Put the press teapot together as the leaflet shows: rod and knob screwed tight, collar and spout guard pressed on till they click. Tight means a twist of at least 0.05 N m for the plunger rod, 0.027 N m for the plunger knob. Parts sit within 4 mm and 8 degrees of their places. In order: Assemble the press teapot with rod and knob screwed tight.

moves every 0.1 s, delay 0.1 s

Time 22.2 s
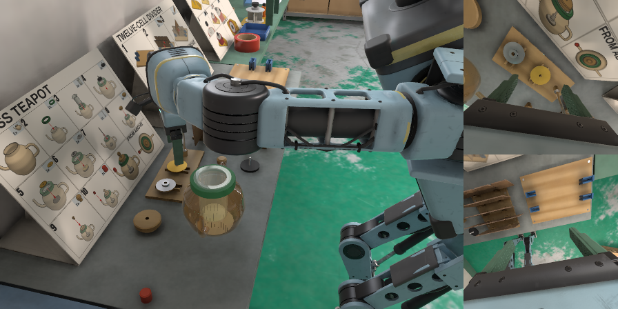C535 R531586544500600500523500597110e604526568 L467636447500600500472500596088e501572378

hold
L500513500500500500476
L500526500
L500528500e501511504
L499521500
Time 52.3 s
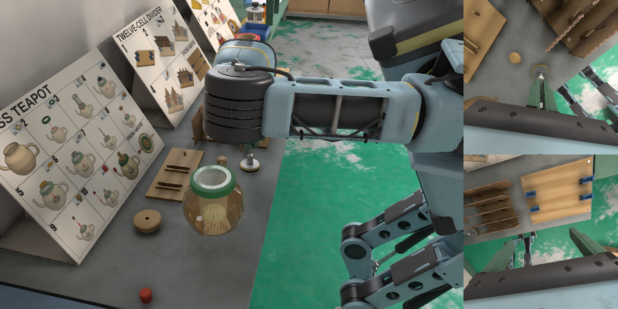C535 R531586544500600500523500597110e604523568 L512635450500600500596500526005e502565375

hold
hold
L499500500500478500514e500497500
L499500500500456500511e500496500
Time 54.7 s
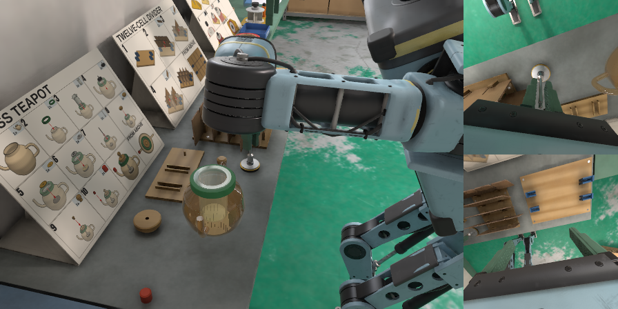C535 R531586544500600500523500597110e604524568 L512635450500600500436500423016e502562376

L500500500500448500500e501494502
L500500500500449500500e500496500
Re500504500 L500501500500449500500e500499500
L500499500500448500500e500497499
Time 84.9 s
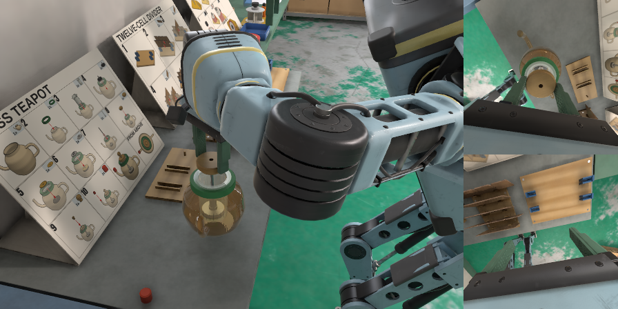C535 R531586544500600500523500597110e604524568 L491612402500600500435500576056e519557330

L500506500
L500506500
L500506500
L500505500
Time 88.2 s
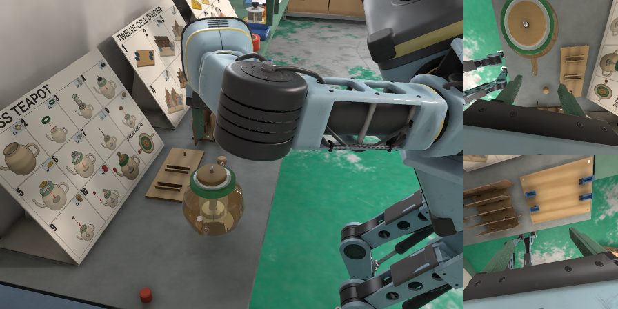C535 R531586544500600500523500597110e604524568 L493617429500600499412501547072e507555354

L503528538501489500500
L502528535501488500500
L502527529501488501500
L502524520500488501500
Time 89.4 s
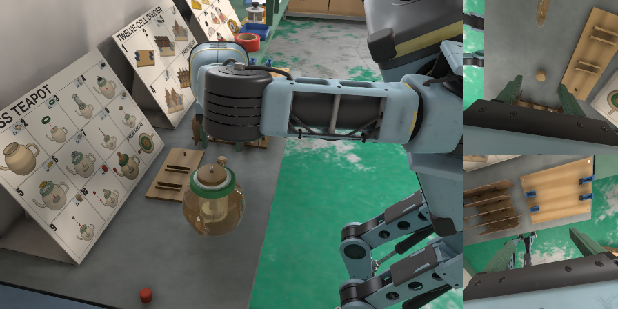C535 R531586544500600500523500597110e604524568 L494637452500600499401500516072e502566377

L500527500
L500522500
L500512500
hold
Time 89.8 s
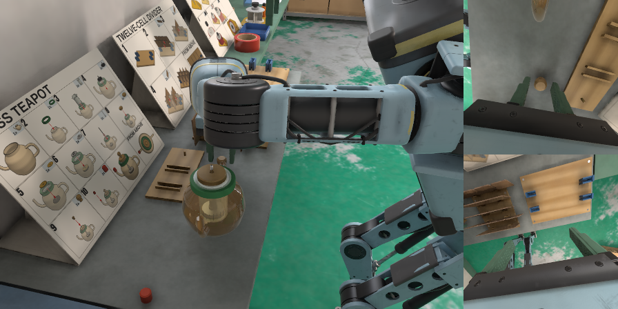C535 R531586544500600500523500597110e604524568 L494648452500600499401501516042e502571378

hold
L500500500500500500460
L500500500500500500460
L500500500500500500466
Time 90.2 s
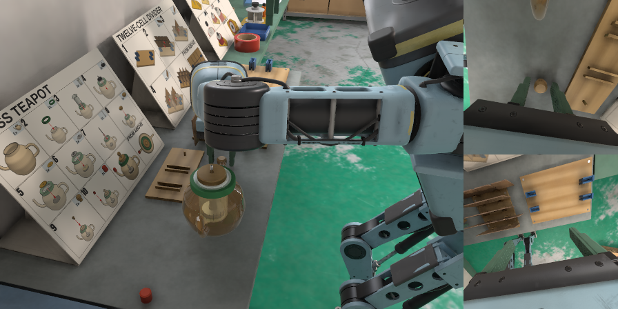C535 R531586544500600500523500597110e604524568 L494649451500600499401500516034e502571378

hold
L500499500
L500495500
L500489500500498500500
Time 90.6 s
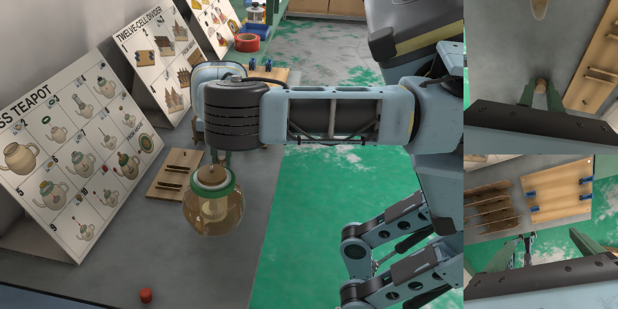C535 R531586544500600500523500597110e604524568 L494648451500600499401500516023e502571378

L499480497500487500500
L499473491500476500500
L499467482500469500500
L499463475500467500500e504476473
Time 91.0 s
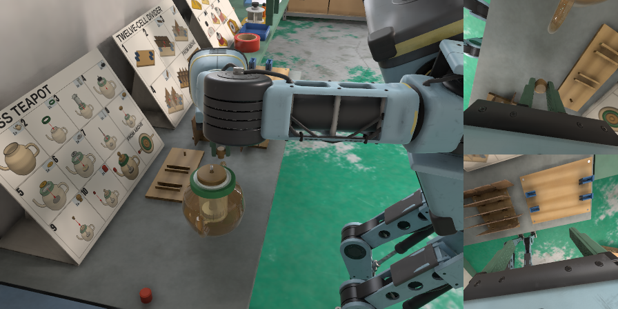C535 R531586544500600500523500597110e604524568 L494639449500600500400500491023e502567375

L498463469500467500500e506475468
L498466465500468500500
L498468463500470499500
L497468463499471499500
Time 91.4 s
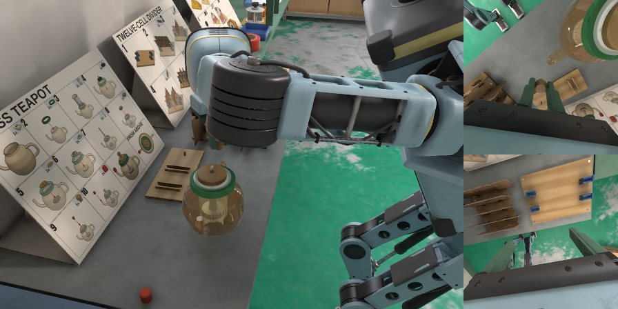C535 R531586544500600500523500597110e604525568 L493623435500600501417500445023e505557361

L497471461499470499500
L497472460500469500500
L497475459500467500500e519487465
L498478459499465500500
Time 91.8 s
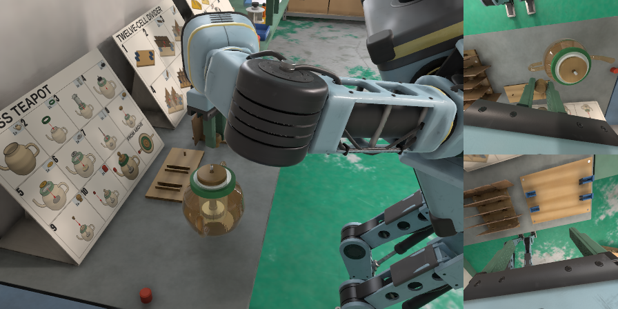C535 R531586544500600500523500597110e604525568 L492610417500600501451501413023e512552345

L498484465499463500500
L499493472499464499500
L499498484500470500500
L500503492500477500500
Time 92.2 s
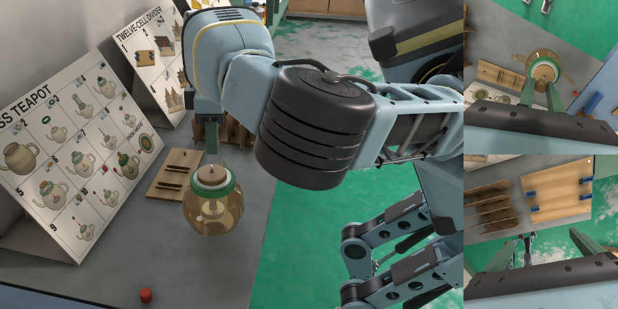C535 R531586544500600500523500597110e604524568 L491604403500600500503500400023e519549332

L500503497500487500500
hold
hold
hold
L499502500
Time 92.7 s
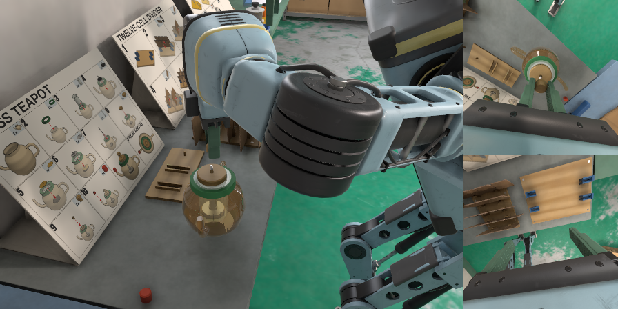C535 R531586544500600500523500597110e604524568 L491605402500600500519500402023e520550330

L499504500
L499506500
L499506500e500499501
L499505500
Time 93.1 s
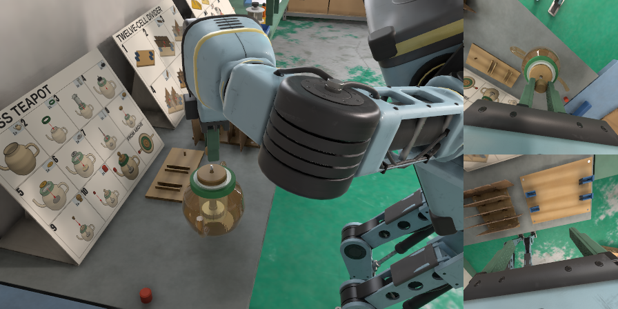C535 R531586544500600500523500597110e604524568 L491607402500600500519500402023e520550330

L499505500
L499505499
L499506499
L499506500
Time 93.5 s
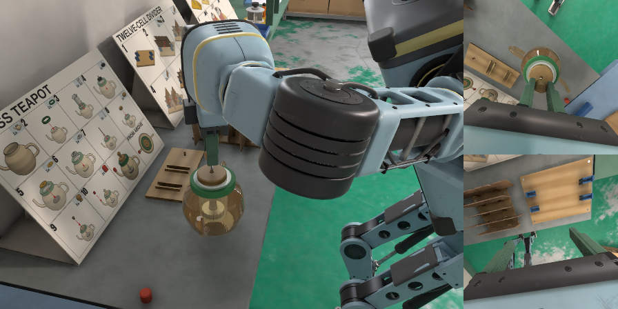C535 R531586544500600500523500597110e604524568 L490609402500600500519500402023e520550330

L500506501
L500505500
L500506500
L500506500
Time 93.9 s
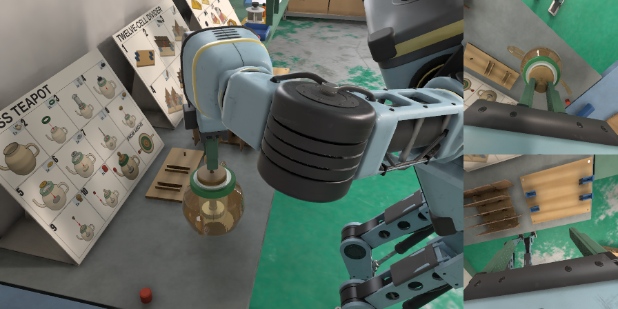C535 R531586544500600500523500597110e604524568 L490612402500600500519500402023e520552331

hold
L500500500
hold
hold
hold
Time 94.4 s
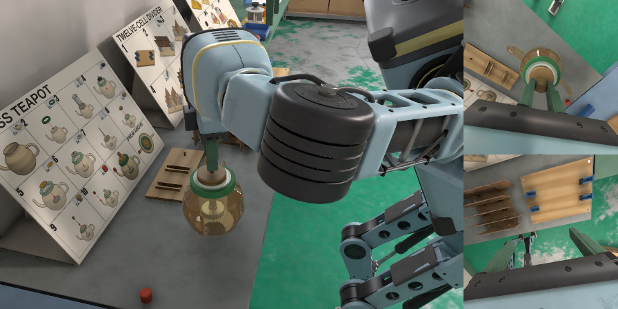C535 R531586544500600500523500597110e604524568 L490612402500600500519500402023e520552331

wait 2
L500502500500508500500
L500504500500519500500
L500504500500533500500
L500504499500545500500
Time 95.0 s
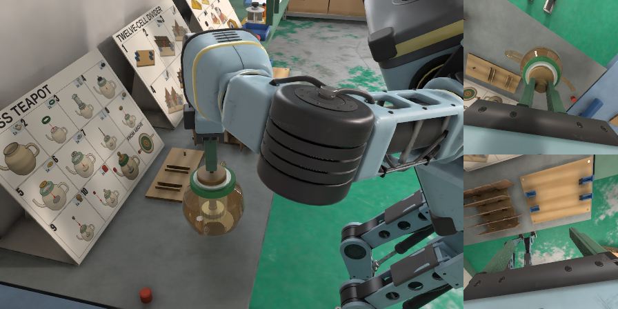C535 R531586544500600500523500597110e604524568 L490612402500600500499500400023e519552330

L500504499500551500500e500503499
L499504499500552500500e499502501
L499504499499552500500e499504500
L499504499500552500500e499505500
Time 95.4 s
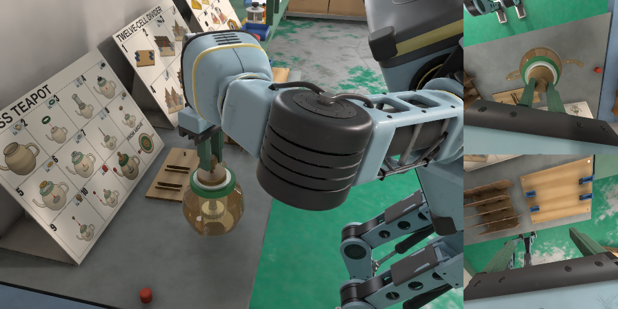C535 R531586544500600500523500597110e604524568 L490612402500600500430500428023e519554330

L500504499500552500500e499505500
L499504499500552500500e499505500
L499504499499552500500e499505500
L499504499499552500500e499505500
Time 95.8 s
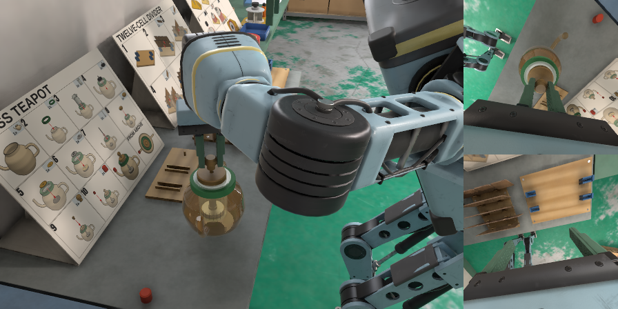C535 R531586544500600500523500597110e604524568 L490612402500600500400500498023e519555330

L499504500500553500500e499504500
L499504500500553500500e499504500
L499504500500552500500e499504500
L499504500500552500500e499505500
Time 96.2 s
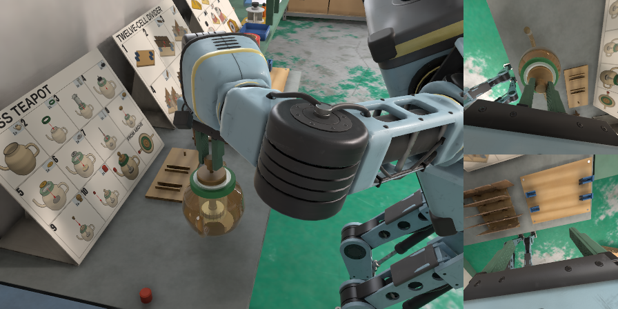C535 R531586544500600500523500597110e604524568 L490612402500600500428500570023e519557330

L499504499500552500500e499505500
L499504499500552500500e499505500
L499504500500552500500e499504500
L500504500499552500500e499504500
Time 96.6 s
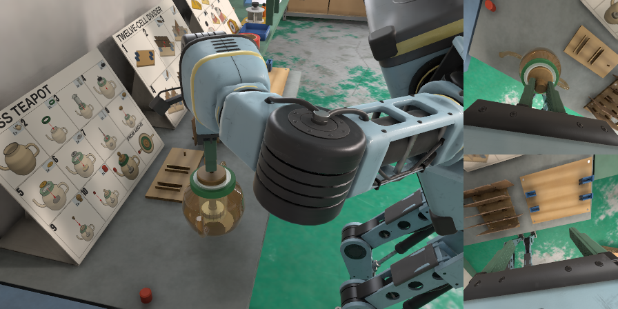C535 R531586544500600500523500597110e604523568 L490612402500600501499499600023e518558330

L500504500499552500500e499504500
L500504500500550500500e499504501
L499502500500539500500
L499501500500525500500
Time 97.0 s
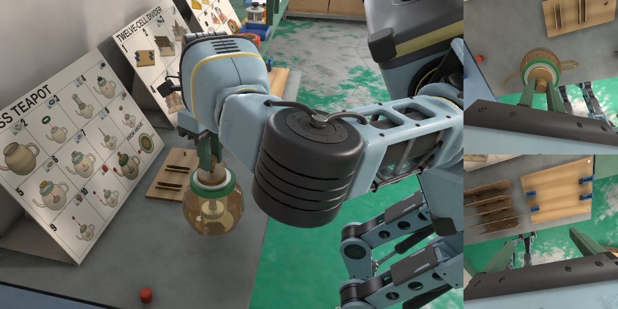C535 R531586544500600500523500597110e604524568 L490612402500600500567500574023e518559330

L500501500500513500500
hold
hold
hold
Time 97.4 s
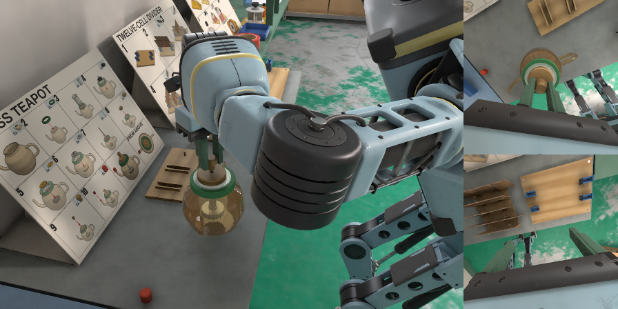C535 R531586544500600500523500597110e604524568 L490612402500600500578500562023e518560330

L499500500500478500514
L499500500500456500512e500496501
L500500500500449500500e501495500
L500501500500449500500e501495500
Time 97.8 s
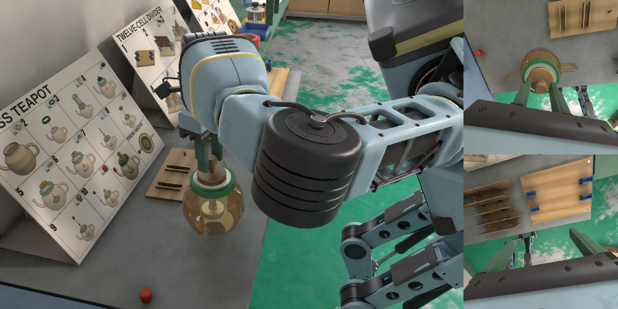C535 R531586544500600500523500597110e604524568 L490612402500600500546500589035e518559330

L501501499500449500500
L500498500500448500500
L500500500500448500500
L499500500500448500500e500497501
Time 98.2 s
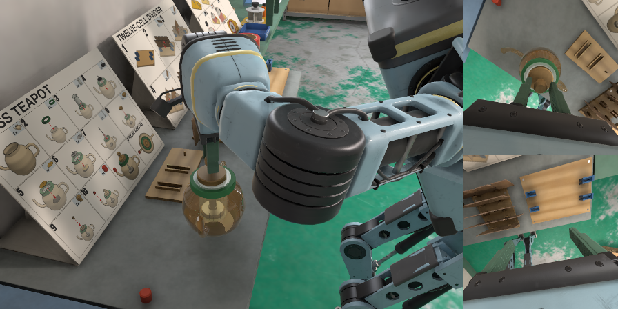C535 R531586544500600500523500597110e604524568 L490612402500600500469500595035e518558330

L500500500500449500500e501495500
L500500500500449500500e501495500
L500500500500448500500e501496500
L500500500500448500500e501496500
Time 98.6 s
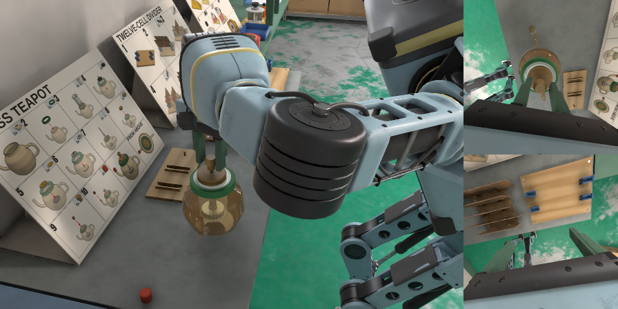C535 R531586544500600500523500597110e604524568 L490612402500600500411500546035e519556330

L500500500500448500500e501497499
L500499500500449500500e501497499
L500500500500449500500e501496500
L500500500500448500500e501497500
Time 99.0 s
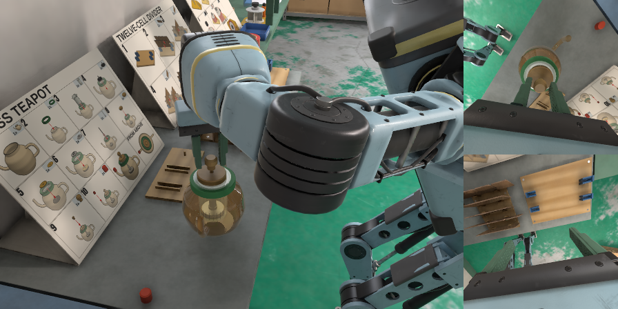C535 R531586544500600500523500597110e604524568 L490612402500600500405500469035e519555330

L500499500500449500500e501497500
L500500500500449500500e500496502
L500500500500449500500e500496501
L500501500500449500500e501496500
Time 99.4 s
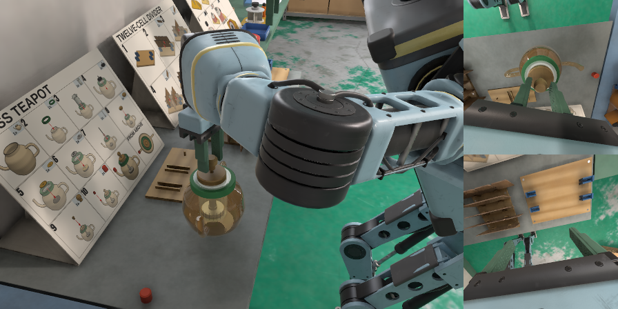C535 R531586544500600500523500597110e604524568 L490612402500600500454500411035e519553330

L500501500500448500500e501496501
L500500500500448500500e501497500
L500498500500449500500e501495501
L500500500500449500500e501495501
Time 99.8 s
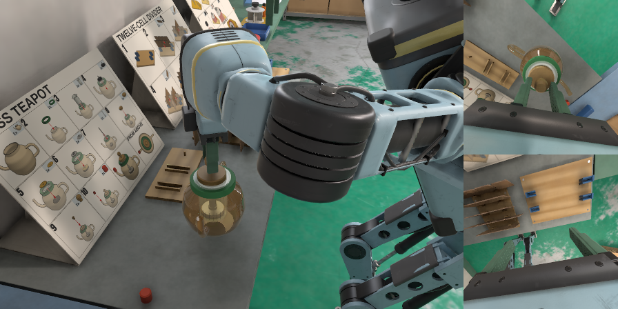C535 R531586544500600500523500597110e604524568 L490612402500600501530501405035e520552331

L500501500500448500500e500496502
L500500500500448500500e500496501
L500500500500449500500e500496502
L500500500500453500500e501496502
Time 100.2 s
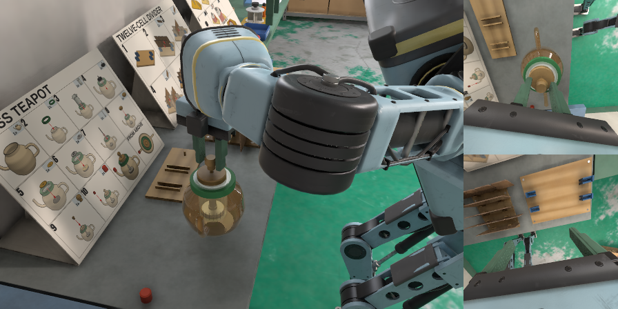C535 R531586544500600500523500597110e604523568 L490612402500600501589501454035e520550331

L500500500500470500500
L500499500500489500500
hold
hold
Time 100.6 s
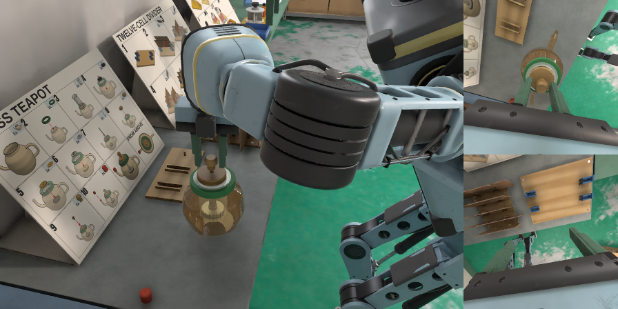C535 R531586544500600500523500597110e604524568 L490612402499600500599501489035e520549331

L500501500500500499465
hold
hold
hold
L501500500500502500500
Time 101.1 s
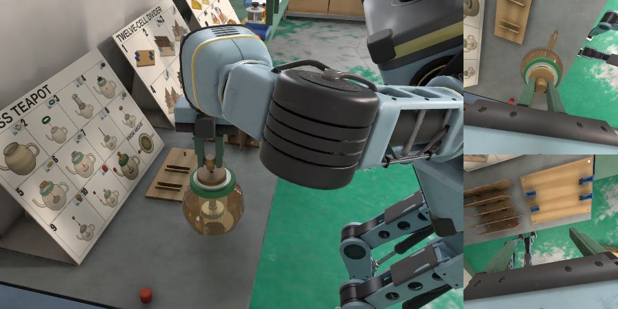C535 R531586544500600500523500597110e604524568 L490612402500600500599500489024e520549331

L501502500500509500500
L500503500500518500500
L500504500500533500500
L500504500500546500500e499504499
